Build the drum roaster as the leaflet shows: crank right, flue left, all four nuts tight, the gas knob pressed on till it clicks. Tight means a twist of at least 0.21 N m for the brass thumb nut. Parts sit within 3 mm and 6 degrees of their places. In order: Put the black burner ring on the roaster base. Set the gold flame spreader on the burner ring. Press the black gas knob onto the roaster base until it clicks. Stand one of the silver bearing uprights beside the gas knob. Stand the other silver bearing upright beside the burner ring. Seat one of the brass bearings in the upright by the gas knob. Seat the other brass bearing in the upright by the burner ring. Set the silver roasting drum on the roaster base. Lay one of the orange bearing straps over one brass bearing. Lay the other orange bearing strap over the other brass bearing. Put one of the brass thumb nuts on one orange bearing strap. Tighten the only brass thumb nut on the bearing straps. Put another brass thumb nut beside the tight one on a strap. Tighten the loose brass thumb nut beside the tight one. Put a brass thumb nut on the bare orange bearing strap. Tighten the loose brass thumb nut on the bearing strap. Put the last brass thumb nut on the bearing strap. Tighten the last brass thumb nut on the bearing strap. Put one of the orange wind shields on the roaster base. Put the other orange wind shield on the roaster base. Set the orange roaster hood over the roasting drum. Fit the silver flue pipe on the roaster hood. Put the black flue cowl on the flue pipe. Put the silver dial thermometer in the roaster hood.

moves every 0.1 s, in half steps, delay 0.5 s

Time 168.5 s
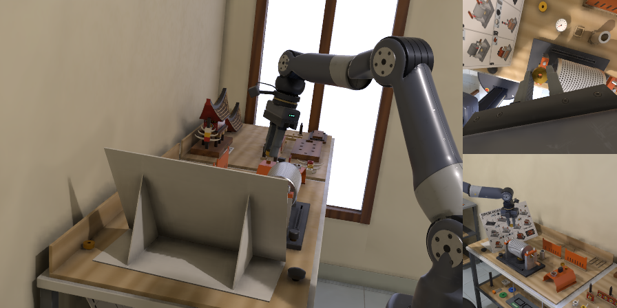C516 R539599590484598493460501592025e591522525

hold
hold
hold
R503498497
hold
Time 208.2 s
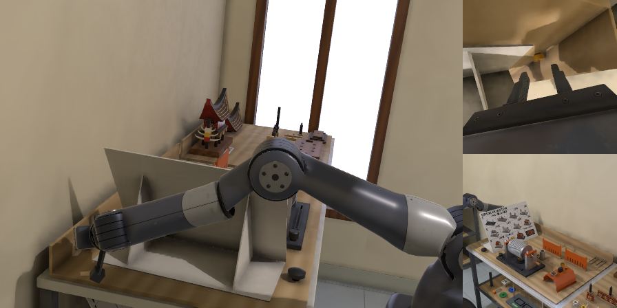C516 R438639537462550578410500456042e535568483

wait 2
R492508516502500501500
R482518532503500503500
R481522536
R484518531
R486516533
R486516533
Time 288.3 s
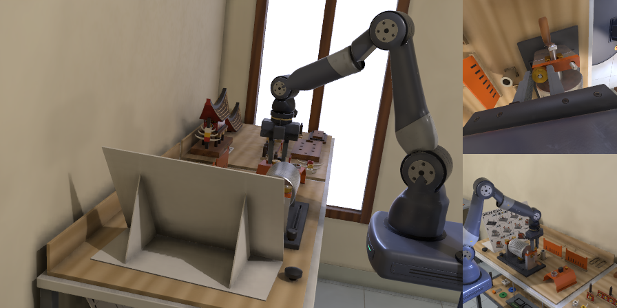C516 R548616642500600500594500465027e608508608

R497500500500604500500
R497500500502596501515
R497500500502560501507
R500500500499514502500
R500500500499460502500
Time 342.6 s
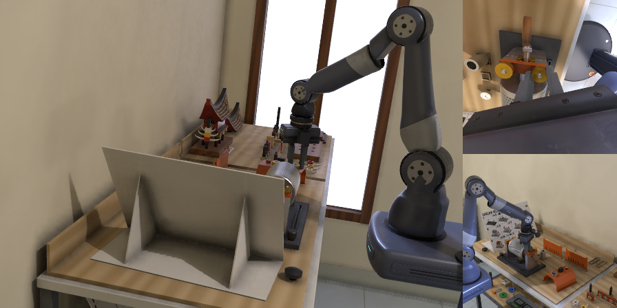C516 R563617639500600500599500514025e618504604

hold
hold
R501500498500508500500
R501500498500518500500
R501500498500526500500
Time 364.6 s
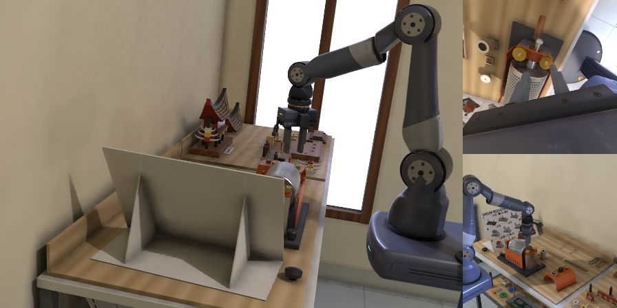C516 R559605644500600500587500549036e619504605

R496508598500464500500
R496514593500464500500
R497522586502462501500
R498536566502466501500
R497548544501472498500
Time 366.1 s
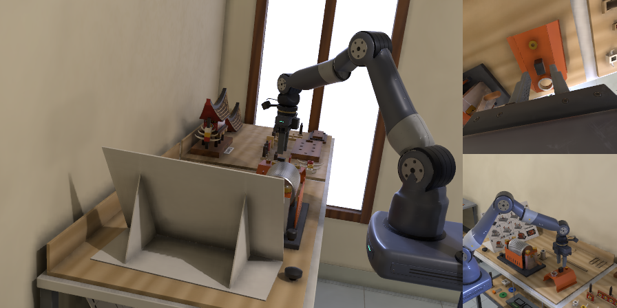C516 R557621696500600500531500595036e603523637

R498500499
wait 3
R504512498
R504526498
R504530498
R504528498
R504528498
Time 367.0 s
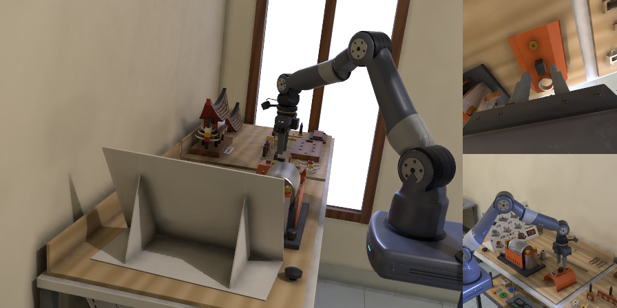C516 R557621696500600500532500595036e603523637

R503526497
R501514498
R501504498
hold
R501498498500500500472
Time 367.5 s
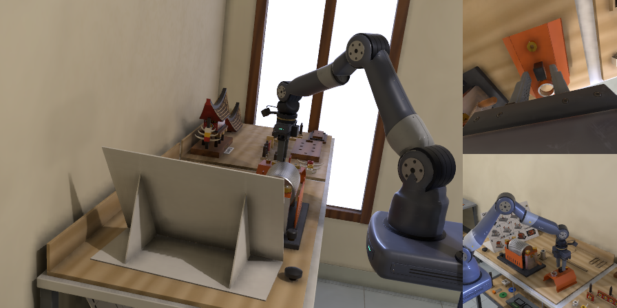C516 R557629696500600500532500595036e602525639

hold
hold
hold
hold
hold
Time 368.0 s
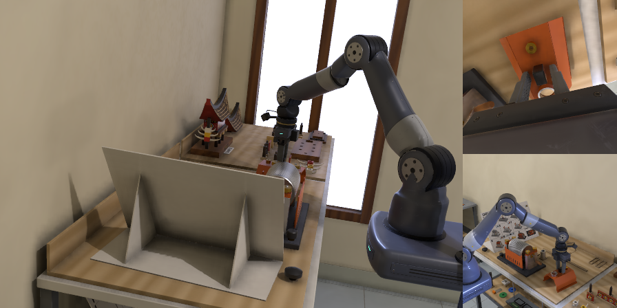C516 R557631696500600500532500595034e601526640

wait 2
R500470500
R500440500
R502410501
R503394500
R501388496500502500500
R499394492500508500500
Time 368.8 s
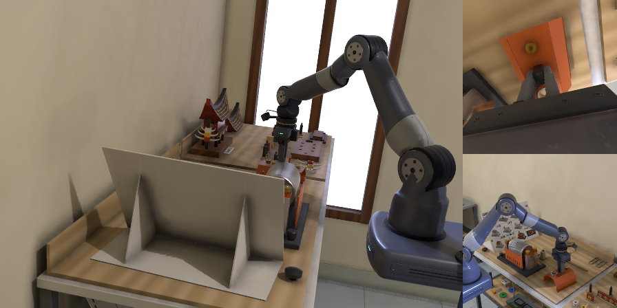C516 R557631696500600500532500595017e602525639

R498410483500520500500
R499424473500532500500
R496442461500538500500
R496456445500538500500
R496470429500538500500
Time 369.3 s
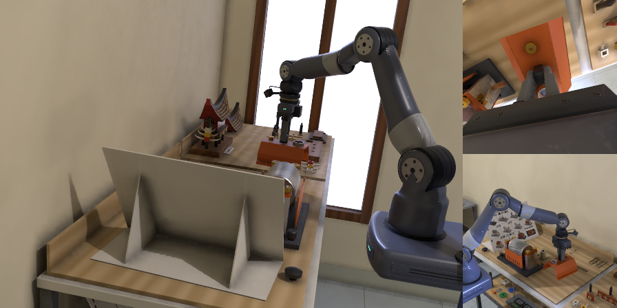C516 R557605695500600500533500594017e607518632

R494480420500538500500
R493486414500536500500
R494490410499538502500
R494490407499538502500
R493488408498538499500
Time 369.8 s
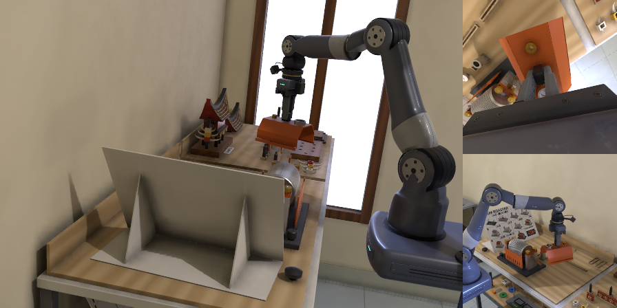C516 R556588685500600500561500579017e612511621

R494488410498538499500
R494488410499538502500
R494490410499536502500
R494494407498538499500
R496496414498538499500
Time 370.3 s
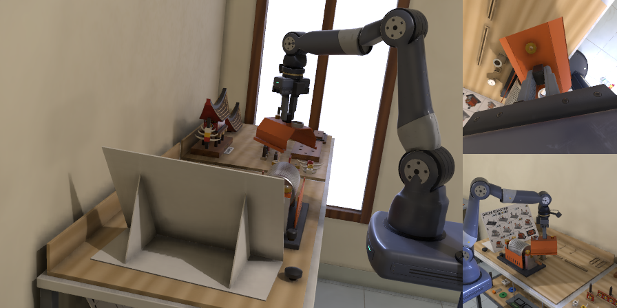C516 R554585660500600500585500553017e618505607

R497500419500538500500
R496512429499538502500
R495526441499536502500
R494544454500532500500
R495558465500526500500
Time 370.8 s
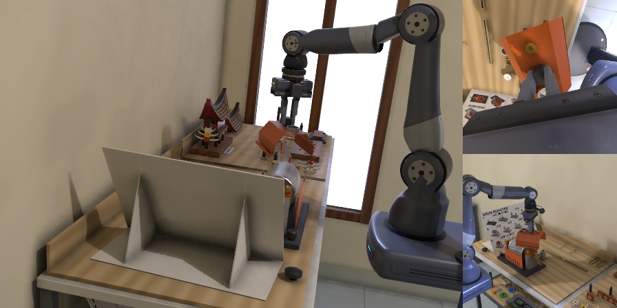C516 R552584635500600500598500519017e625502597

R498562480498516499500
R501556493
R500534500499500502500
hold
hold
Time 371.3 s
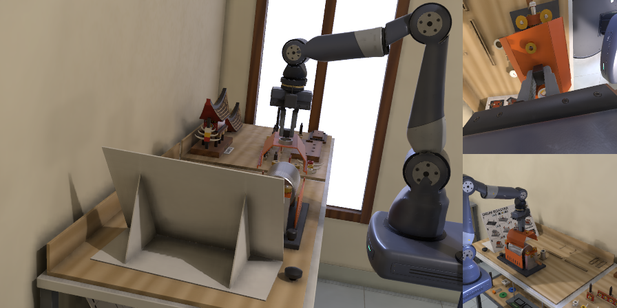C516 R551591618500600501599500485017e625502594

hold
hold
R503500500
R504500498
R504502498
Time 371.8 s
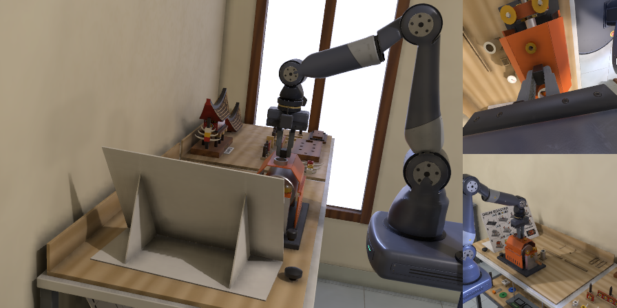C516 R550601616500600500598500481017e622502595

R503504500
R503508500
R501510498
R500508500
R502508501
R502508501
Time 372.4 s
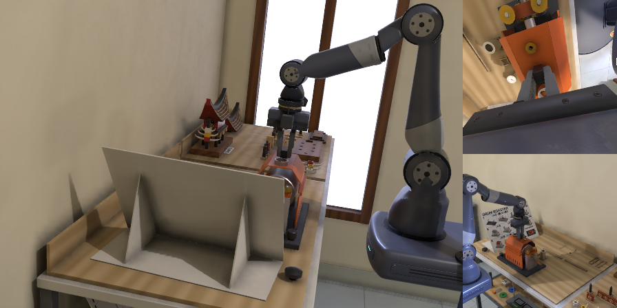C516 R551602616500600500598500481017e622502595

R503504500
R503500500
hold
hold
R500502500500500500514
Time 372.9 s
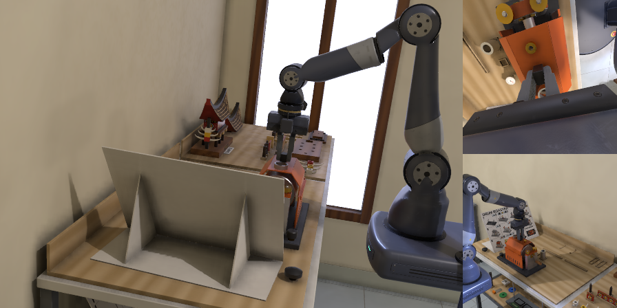C516 R551605616500600500598500481017e620503596

R500502500500500500509
hold
hold
R502498501
hold
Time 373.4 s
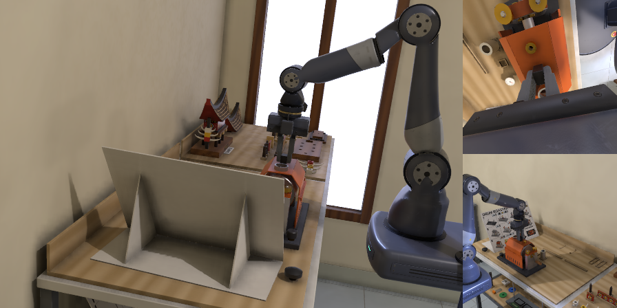C516 R551606616500600500598500481021e620503596

hold
R501474498
R500448500
R492436506500492500500
R480442515500484500527
R461472525500474500500
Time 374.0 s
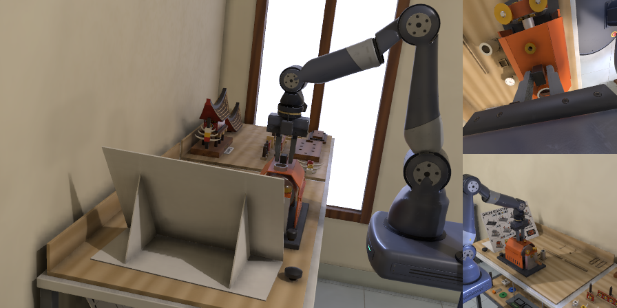C516 R551606616500600500598500481026e620503596

R447502536500466500500
R435520544500464500500
R429526545500464500500
R430530543500464500500
R436532540500464500500
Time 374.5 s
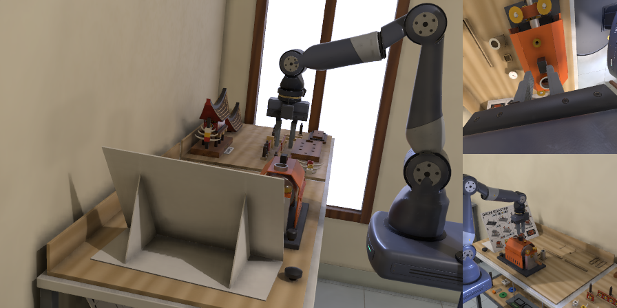C516 R548593618499600500599501489031e621502596

R446538533502464501500
R456546528502464501500
R464554525502464501500
R472564521499466502500
R483578514499476502500
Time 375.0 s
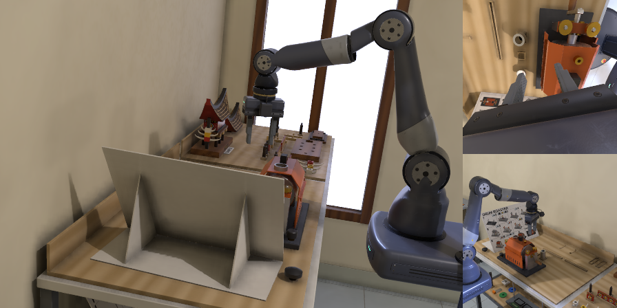C516 R530599629500600499597500524053e602510604

R492588509502488501500
R499580502502496501500
R501560498
R503530500
hold
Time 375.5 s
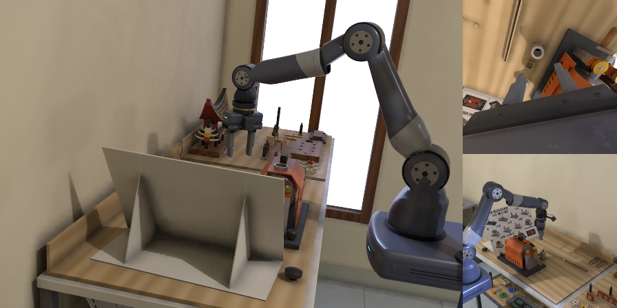C516 R519614637500600499584500554053e589519610

R502498501
hold
R503502500
R503516500
R501530498
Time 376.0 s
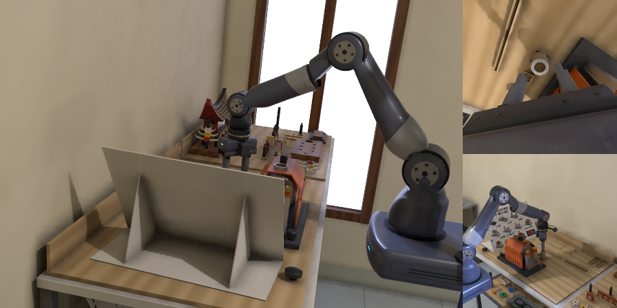C516 R518630637500600500582500557053e584524612

R500536500
R500534500
R500532500
R501528498
R503516500
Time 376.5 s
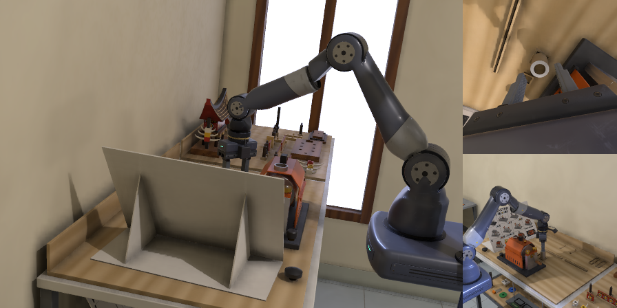C516 R518634637500600500582500557053e582525612

R502504501
hold
R503498500500500500471
hold
hold
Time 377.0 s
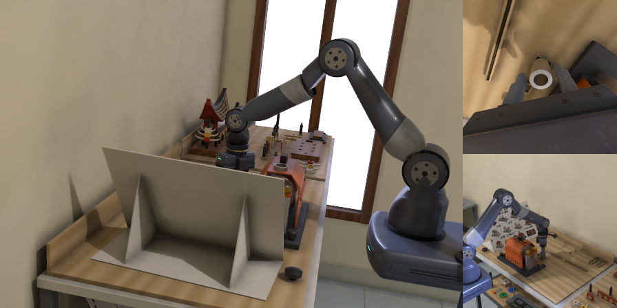C516 R518642637500600500582500557053e579529614

R500498500
hold
hold
hold
hold
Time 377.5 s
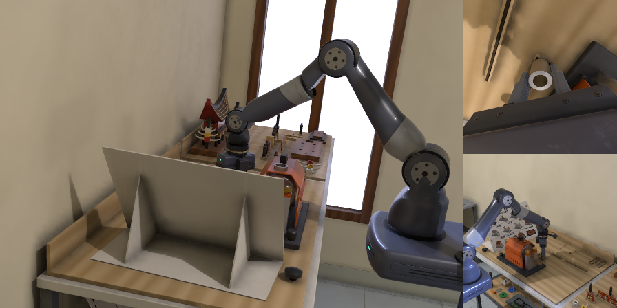C516 R518642637500600500582500557034e579529614

R503478500
R503456500
R503434500
R502418501
R502406501
R502400501
R503400500500496500500
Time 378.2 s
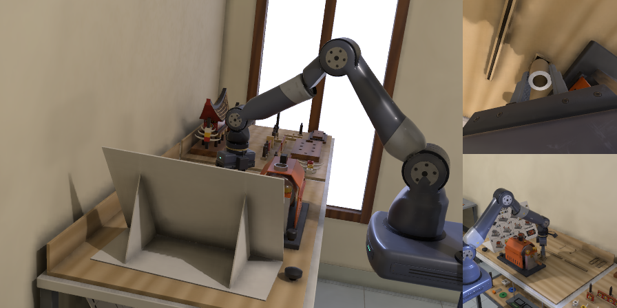C516 R518638637500600500582500557034e581527613

R505406494500490500500
R513416485500480500500
R522430477500470500500
R534444466500466500500
R546458455498466499500
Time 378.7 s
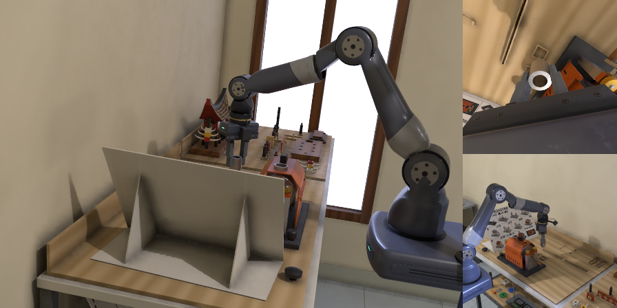C516 R518613637499600500582500558034e590518609

R556470445498466499500
R562480437500466500500
R566488433500464500500
R566490433500464500500
R566490433498466499500
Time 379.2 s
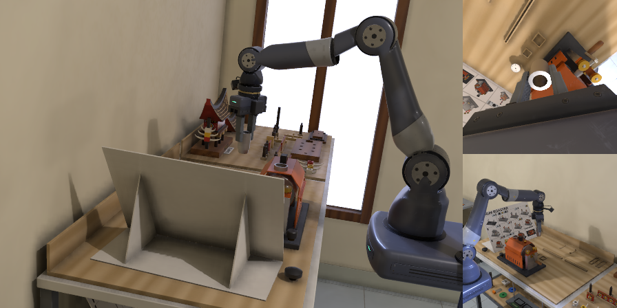C516 R525595629500600500564500577034e601510603

R564494436498468499500
R546506455500474500500
R525518474500484500500
R509516489498494499500
hold
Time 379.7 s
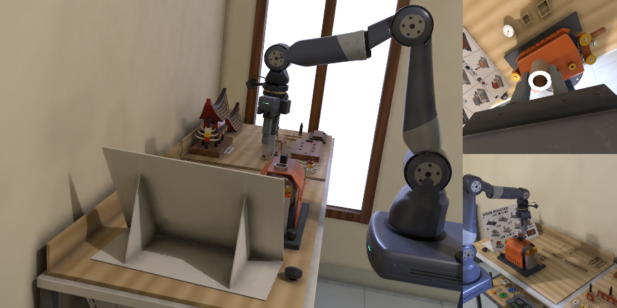C516 R543592611499600500535500594034e620503594

hold
hold
R502498501
hold
hold
